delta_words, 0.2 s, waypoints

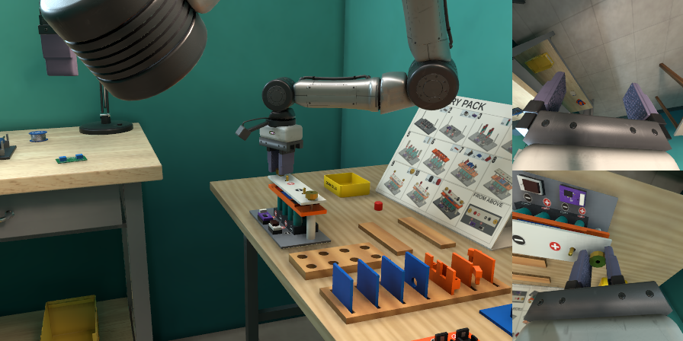R 54 322 1198, 0 100 0, -65 0 76, 24. L -229 45 714, 0 100 0, -23 0 -97, 94. Base. Camera 439, 0 26 96, 100 1 0

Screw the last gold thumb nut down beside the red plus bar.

R left 1 down 1 away 1 cw 29 open 15 L right 0 B500500500
